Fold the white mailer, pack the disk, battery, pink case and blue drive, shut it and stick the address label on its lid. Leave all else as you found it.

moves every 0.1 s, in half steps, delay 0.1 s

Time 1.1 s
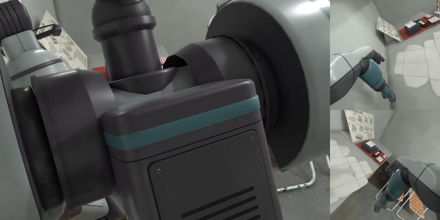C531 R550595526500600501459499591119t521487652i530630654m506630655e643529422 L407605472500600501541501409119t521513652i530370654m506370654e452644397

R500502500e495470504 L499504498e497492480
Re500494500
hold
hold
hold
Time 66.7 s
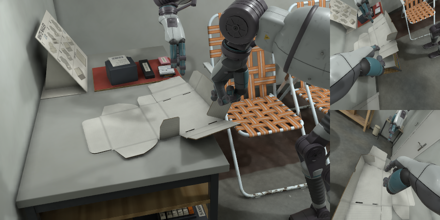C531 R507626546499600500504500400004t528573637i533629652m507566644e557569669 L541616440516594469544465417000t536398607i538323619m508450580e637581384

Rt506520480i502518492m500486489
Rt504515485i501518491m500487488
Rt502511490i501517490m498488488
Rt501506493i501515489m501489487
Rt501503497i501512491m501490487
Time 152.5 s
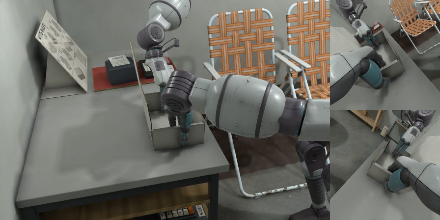C531 R495663541500600500519500402003t522555653i530578654m506578652e544562650 L507661481500600500518500402026t522463652i530418653m506415654e609610412

Lt500491498i499506499m500504500
Lt500491498i500507498m500504499
Lt501489498i500509498m500504499
Lt501488497i500510498m500504499
Lt501487497m500505499
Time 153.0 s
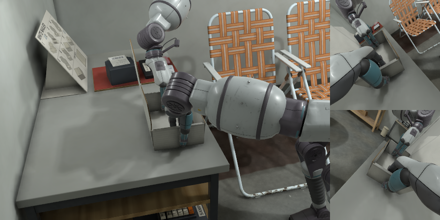C531 R495663541500600500519500402003t522555653i530578654m506578652e544562650 L507661480500600500518500402020t522460652i530421653m506419654e610610412

Lt501485496i500511497m500505498
Lt501484495i500512497m500506498
L500504497
Rt503529486 L499504496t501482494i499513496m500506498
L501506494
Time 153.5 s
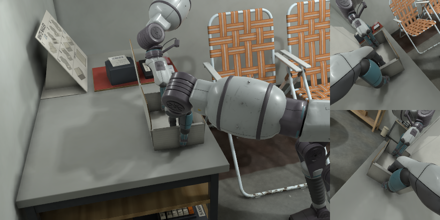C531 R495663541500600500519500402003t522555653i530578654m506578652e544562650 L507661480500600500518500402017t522459652i530423653m506421653e610610412

L499506493t501481494i500513496m500506498
L501506492
L501506492t502481494i500514496m500506498
L499506493
L501506494t501482494i499514496m501506498
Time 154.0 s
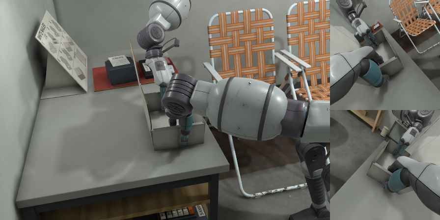C531 R495663541500600500519500402003t522555653i530578654m506578652e544562650 L507661479500600500518500402007t522453651i530427653m506425652e610610411

Lt501483494i499513496m501505499
Lt501482494i499515495m500506499
Lt502481493i500516494m500507498
Lt502479492i500517494m500508498
Rm500485492 Lt502477491i500518493m501508497
Li500517494
Lt501483494i500512495m500506497
Lt500489497i500509497m500504498
Lt500493498i499506498
Lt499495499i499505499m500503499
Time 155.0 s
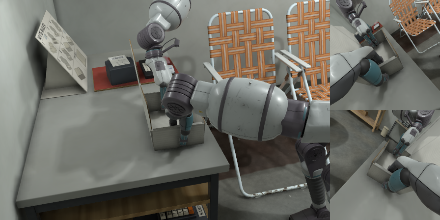C531 R495663541500600500519500402003t521554653i529578654m506578652e544562650 L507661478500600500518500402004t522452651i530428653m506427653e611610411

Lt499497499i499504499m500502499
Lt499498499i500503499
Lt500498500
Lt500499500m500501500
hold
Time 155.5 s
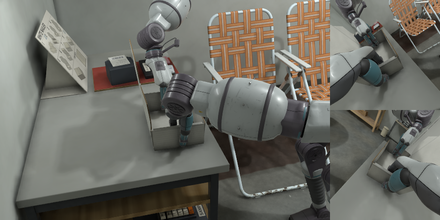C531 R495663541500600500519500402003t521554653i529578654m506578652e544562650 L507662479500600500518500402006t521454652i530428654m506427653e611610411

Li500502500
Lm500502500
R498500501t501515494i500491497m501492496
Rt500501500i500499500m500499500 Li500503499
R500498503t500499500i500501500m500501500 Lm500502499
Lt500498500
R498500501t500499499i500500499m500500499
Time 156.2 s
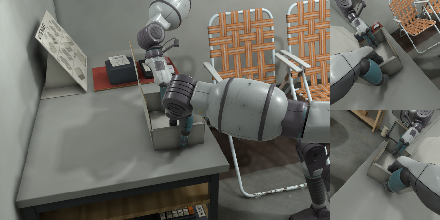C531 R495662541500600500519500402006t521553653i529580654m506579653e544562650 L507662479500600500518500402006t521454652i530428654m506427653e611611411

Rt500499500i500500499m500500499
Rt500494500i500504500m500504500
Rt500487501i500510501m500510501 Lt501497499
Rt500480501i500514501m500516502
Rt500479500i500513500m500514501
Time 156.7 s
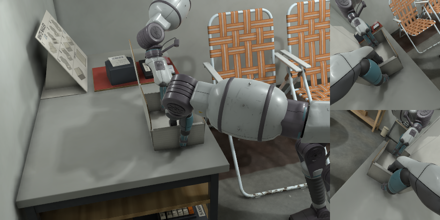C531 R495662541500600500519500402017t521547653i530585654m506585653e544562650 L507662479500600500518500402006t521454653i530428654m506427653e611611411

Rt500485500
R500500500i500502500m500502500
Ri500499500
Ri500497500m500498500
Ri500497500m500497500
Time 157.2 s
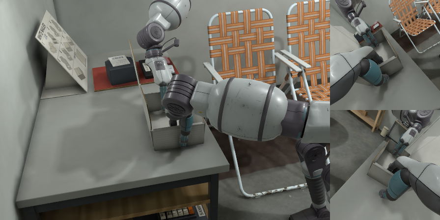C531 R495662541500600500519500402050t521526653i530597654m505598654e544562650 L507662479500600500518500402006t521454652i530428654m506427653e611611411

Ri500497500
Ri500497500m500497500
Rm500497500
Ri500497501m500497501
Rm500497501
Ri500498500
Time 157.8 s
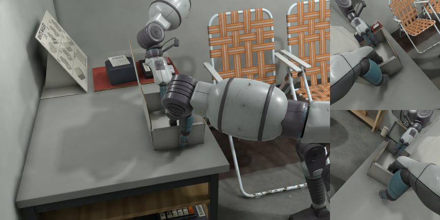C531 R495662541500600500519500402046t521526653i529592654m506593654e544562650 L507662479500600500518500402006t521454652i530428654m506427653e611611411

hold
hold
hold
R502492499500502500500
R503480498500504500500e501478504
R505452496e502462509
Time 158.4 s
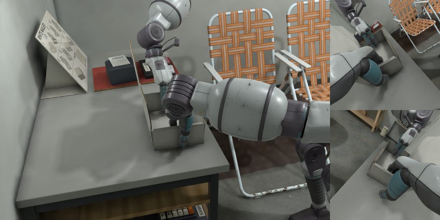C531 R495661541500600500518500402044t521526653i529590654m506591655e544562650 L507662479500600500518500402006t521454652i530428654m506427653e611611411

R506418495500502500500e504450515
R505402491501502502500e505444516
R508410484502500503500e502444506
R518432465508500507500
R532452441515500516500 L499502498
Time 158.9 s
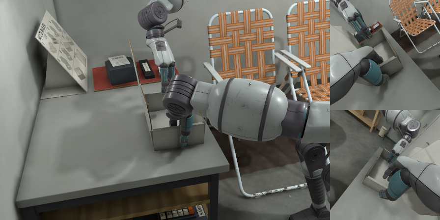C531 R497642539497600501516501401044t521526653i529590654m506591655e545550653 L507662478500600500518500402006t521454652i530428654m506427653e611611411

R553468415521500527500e474402426
R569476397526500533500e471372386
R576480386529500536500e471382360
R572486379529500536500e472422346
R567500375525500531500e475456333
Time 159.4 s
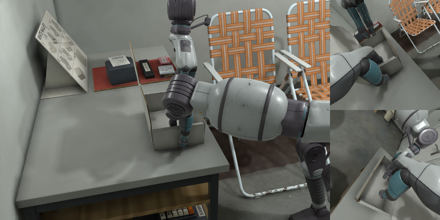C531 R510634517473594521512525404044t521526653i529590654m506591655e539525631 L507662478500600500518500402006t521455652i530428654m506427653e611610411

R556512377520500528500e481472328
R542522392515500522500
R521528420510500513500
R500530452505500506500
R490530475
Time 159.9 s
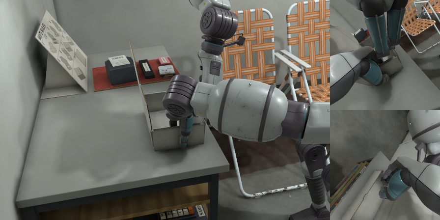C531 R520638492457584534506541409044t521526653i529590654m506591655e535520594 L507662478500600500518500402006t521455652i530428654m506427653e610611411

R491528489e490542497
R497524492e489548509
R501518494e492540509
hold
R498510501i501506502
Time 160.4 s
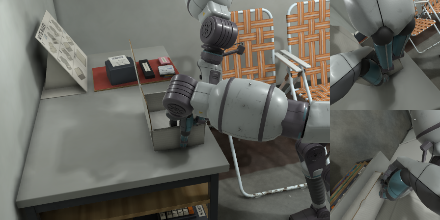C531 R519643488456583534506540409041t521526653i529584653m506591655e533529591 L507662478500600500518500402007t521455653i530429654m506427653e611611411

Ri501508502
Ri502510502
Ri502511502
Ri502512502
R500508503i502513502 Li500501500
R504494505t500496500i502518501m500503500 Lt500499500m500501500
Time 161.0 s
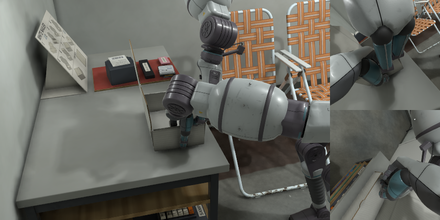C531 R519643488456584533506539408041t521526653i530585654m506591655e533529592 L507662478500600500518500402007t521455653i530429654m506428653e611610411

R509478508t500493500i502523500m500506500 L497500500t500501500i500499500m500499500
R510464525t500490500i501524499m500510500
R506458546t500489500i500521498m500511500e507464548 L498498501i500498500m500498500
R499462580498500497500t500488500i499507499m500511499e510464584 Lt500501500i500498500
R492470603495502494500t500488500i499500500m500511499e513478613 Lt500503500i500497500m500497500
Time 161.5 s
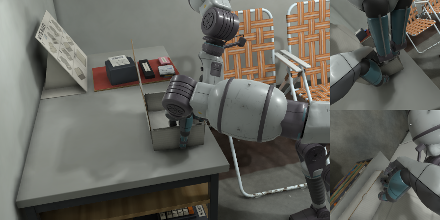C531 R520637493456583534506540409069t521517653i531612654m506600655e534525597 L507662478500600500518500402009t521457653i530427654m506426653e610610411

R486484624493502488500t500488500i499499501m500511500e518494639 L503492500500502500500t500508500i500493500m500493500
R481496627492502486500t500488500i499504501m500511500e525506651 L503476500500504500500t500511500i500490501m500489501
R477502628489502486500t500489499i500508500m500511500e534514649 L497444500500504500500i500491501m500492501
R477508628490502485500t500489500i500509500m500511500e541518641 L497422502
R474506628490502485500e548518635 L494408499
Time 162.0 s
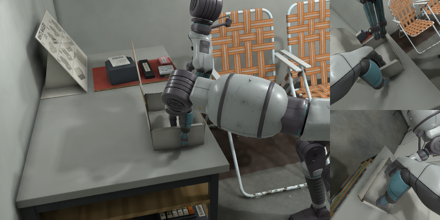C531 R517633522463589528508533406099t521498653i530618655m505618654e539523631 L507657478500600500516500401030t521467653i530417654m506416654e610608410

R473500624489502486500e556522632 L494410492500502500500t501501500
R475504627489502486500e562530627 L506428475502508499500
R478506630490502485500e567536620 L517442454504514499500
R481506630490502485500e574542615 L528444429506522498500
R482506629490502485500e575546604 L536444413508528497500
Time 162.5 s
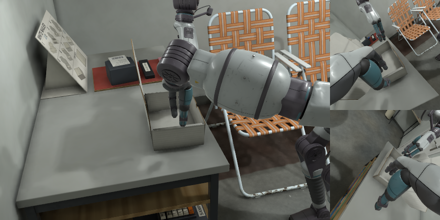C531 R511634557476595518511521403113t521491653i530625654m505625655e558532670 L508635472499600502510502400033t522468653i530415655m506415654e609599405

R478504627489502486500e576542593 L538436403509532498500
R478508627490502485500e568544576 L539442401507532499500
R478508627490502485500e566540567 L534454414506526498500e513472474
R480506626490502485500e564534559 L527464435505520496500
R474502625490502487500e557522546 L515472460503512498500
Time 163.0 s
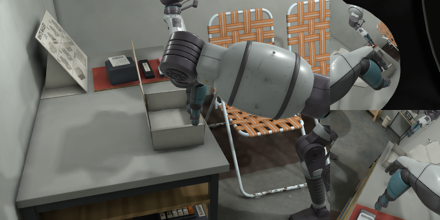C531 R507636585488599509512511401113t521491653i530625654m505625655e573541687 L517623452500600508487508401033t522469653i530415655m506415654e613594399

R473512624492500486500e540526532
R475522607493500488500e526522520
R481538582494502489500e513520510
R486552550497502492500e496518498
R493566526e484518490
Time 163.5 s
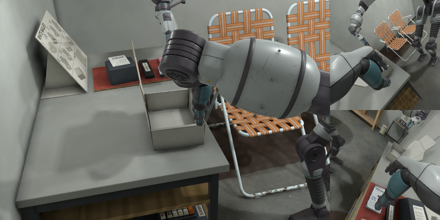C531 R502640613498600500512500401114t521491653i530625655m505625655e584547696 L519619447501600509481509402033t522469653i530415655m506415654e614591398

R499570508
R500562503
R501542502
hold
R499500498
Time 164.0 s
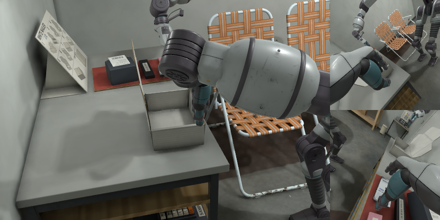C531 R501655616500600500511500401113t521491653i530625655m505625655e580552693 L519619447502600509482509402033t522469653i530415655m506415654e614591398

hold
hold
R500500500
R500502500t500501500i500498500m500499500
R501520502t500504500i500495500m500495500
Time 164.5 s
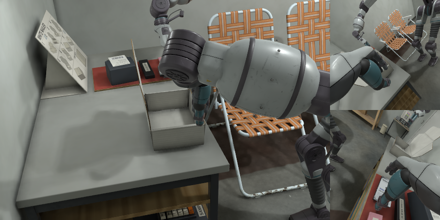C531 R501655616499600500511500401113t521491653i530625655m505625655e580552693 L519619447502600509482509402033t522469653i530415655m506415654e614591398

R502540503500498500500t500507500i500492500m500492500
R502538503t500510500i500495500m500490500
Rt500504500i500495500m500495500
Rt500498500i500495500m500495500
Rt500504501i500496501m500499500
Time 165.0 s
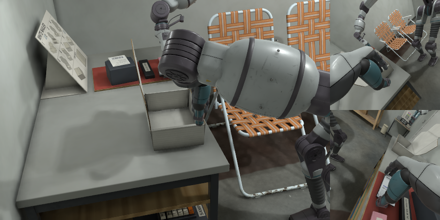C531 R502661617499600500512500401098t521497653i530616654m506615655e579554692 L519619447502600509482509402033t522469653i530415655m506415654e614591398

Rt500512501i500495501m500499500
Rt501518502i500493501m500499500
R500502500m500497500
R500498500t500514501i500490501m500495500e495494497
R500482500
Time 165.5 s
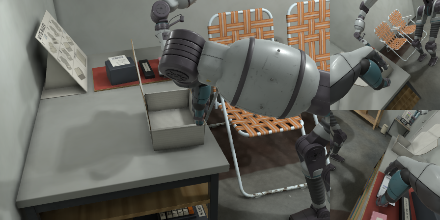C531 R502661617499600500512500401095t522500654i530616655m506616655e579554692 L519619447502600509482509402033t522469653i530415655m506415654e614591398

R499458498
R498426497
R498404491e518472514
R498406478e511468507
R500426462
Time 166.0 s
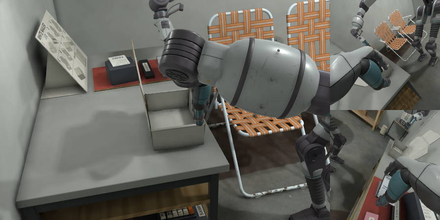C531 R501646616499600500512500401095t521500654i530616655m506615655e582550695 L519619447502600509482509402033t522469653i530415655m506415654e614591398

R497454428
R496476396e454482465
R498490372e436482448
R502498361e434482443
R506500360e431488435
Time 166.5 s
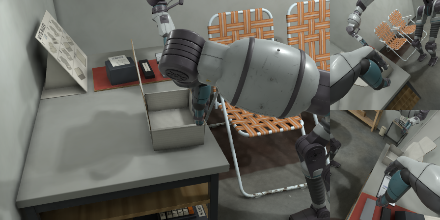C531 R501637593500600501512501401095t521500654i530615655m506615655e574544689 L519619447502600509482509402033t522469653i530415655m506415654e614590398

R509498360e434486433
R510502362e433488425
R509504360e433490418
R509502360e434488410
R510498362e439488410
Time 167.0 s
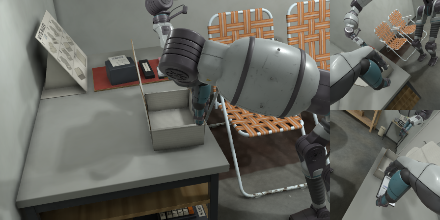C531 R503637558500600501512501401095t521500654i530615655m506615655e557541670 L519619447502600509481509402033t522469653i530415655m506415654e614590398

R508490359e441486404
R511498359e441488391
R506500360e447488389
R506502365e455490388
R508516391e465506408
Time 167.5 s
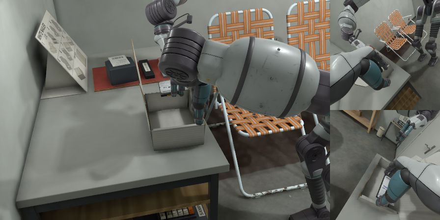C531 R505636522500600501512501401095t521500654i530615655m505615655e542537644 L519619447501600509481509402033t522469653i530415655m506415654e614590398

R506514421t502514501i499491501e477508432
R505512461e490504467
R503506488e496504488
Re500500500
hold
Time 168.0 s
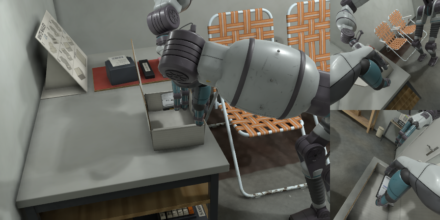C531 R506639508500600500512500401095t522500654i530616655m505615655e536537629 L519619447502600509481509402033t522469653i530415655m506415654e614591398

hold
R497526500
R496554498t499513501e494534489
R497582500e492548483
R498586501e492550483
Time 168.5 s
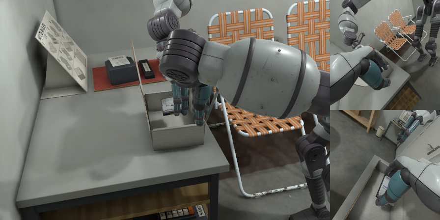C531 R506646508500600500512500401095t522500654i530616655m505615655e536541628 L519619447502600509482509402033t522469653i530415655m506415654e614591398

R501580502e494550487
R501562502e496540488
R499538498e498526491
R500530500e499520496
R498514501e500510500
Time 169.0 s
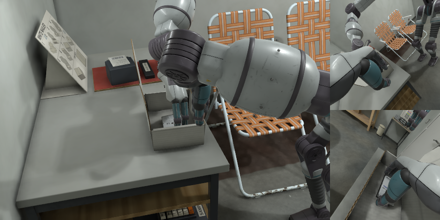C531 R505662508500600500512500401095t521500654i530616655m505615655e534552625 L519619447502600509482509402033t522469653i530415655m506415654e614591398

Re499502498
hold
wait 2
Rt500507500i500495500m500498500
Rt501500500i500499500m500499500
Rt500499500i500501500m500501500
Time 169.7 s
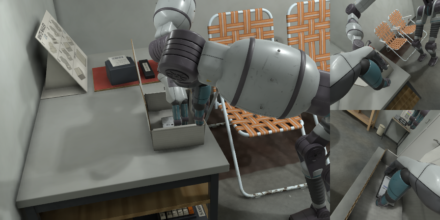C531 R505663508499600500512500401096t521499653i530616655m505616655e534553625 L519619447502600509481509402033t522469653i530415655m506415654e614591398

hold
Rt500500501i500501500m500502500
Ri500501500m500502500
Rt500496500i500505500m500507500
Rt500495500i500506500m500507500
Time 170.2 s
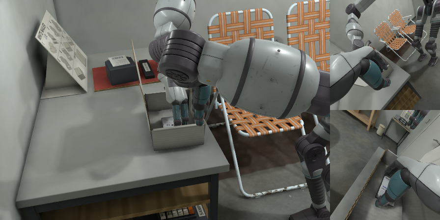C531 R505663508499600500512500401100t522497654i530618655m505618655e534553625 L519619447502600509482509402033t522469653i530415655m506415654e614591398

Rt500495499
Rm501503500
R500498500
hold
R500486500
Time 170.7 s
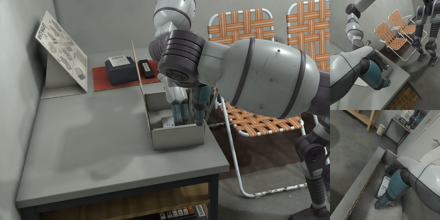C531 R505663508499600500512500401111t522492653i530623655m506625655e534553625 L519619447502600509482509402033t522469653i530415655m506415654e614591398

R500468500m500499500
R498438501e503460510
R496410501e506442513
R496402501e507440515
R499418498e506452511
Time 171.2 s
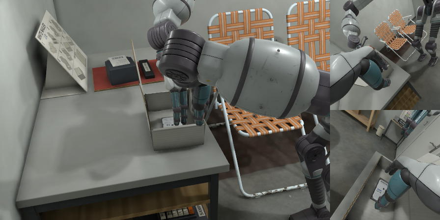C531 R505649508499600500512500401111t522492653i530623655m506624655e535546627 L519619447502600509482509402033t522469653i530415655m506415654e614591398

R502448499e504470505
R500474497
hold
hold
hold
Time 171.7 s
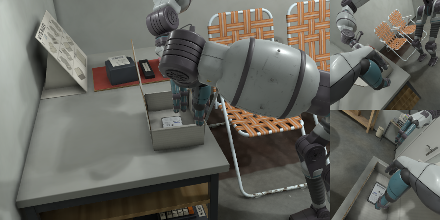C531 R505640508499600500512500401111t522492653i530623655m506624655e536538629 L519619447502600509482509402033t522469653i530415655m506415654e614591398

R492498529500510500500t500503500i500499500m500499500
R486498562500520500500t500506500i500495500m500495500e519476553
R480494600498532501500t500509500i500492500m500492500e533458581
R483490620498540501500t500510500i500490500m500490500e546470606
R481486630497544502500t500511500i500490500m500489500e558498628
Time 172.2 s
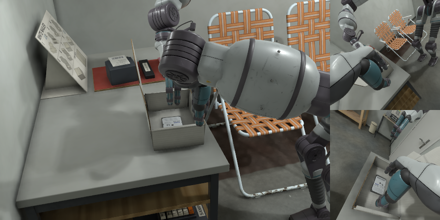C531 R501639525498600500492500400094t522501653i530615655m506616655e542532643 L519619447502600509482509402033t522469653i530415655m506415654e614590398

R479490631497546500500t500511500i500490500m500489500e564532633
R472490632498546501500t499511500i500490500m500489500e571526625
R470492633498546501500t500511500i500489500m500489500e574526612
R471490630498544501500t500510500i500489500m500489500e578524604
R472492632498544501500i500496500m500497500e576518590
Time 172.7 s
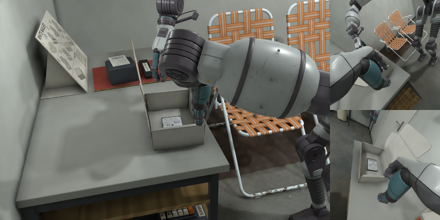C531 R496636555497600498457497410064t521516653i530600655m506601655e556537669 L519619447502600509482509402033t522469653i530415655m506415654e614591398

R469494632500544503500t500497500m500499500
R464498631500546503500t500499500i500499500m500498500
R457506629500546500500t500501500m500499500
R450500627500544500500t501516498i500489499m500495499e557512549
R454498628500544503500t500501500i500499500m499499500e555510543
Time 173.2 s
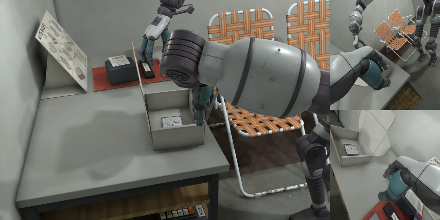C531 R487636588496600498426495433057t522519653i530596655m506596655e575542689 L519619447502600509482509402033t522469653i530415655m506415654e614590398

R465502630500544503500t500499500e556514542
R466504631500546503500t499494501m500501500e551516536
R464506625498544501500e544514529
R465518610500538500500e531514519
R468536589501530502500e516514510
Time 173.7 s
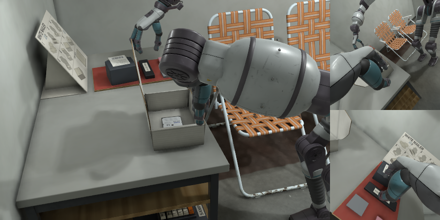C531 R477636620494600497406493466054t521521653i530595655m506595654e588546699 L519619447501600509481509402033t522469653i530415655m506415654e614591398

R478558559501520502500e496514498
R488576533501512502500e487516493
R497578510
R503568500
R504546499
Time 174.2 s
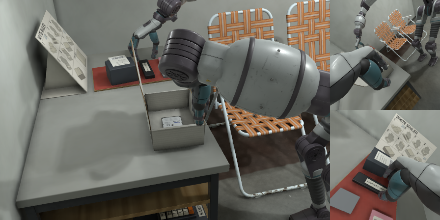C531 R474652631493600499403493479054t521521653i530595655m506595654e588550699 L519619447502600509482509402033t522469653i530415655m506415654e614591398

hold
hold
hold
hold
R497524500t500505500i500496500m500497500
R493544501t500509500i500492500m500493500
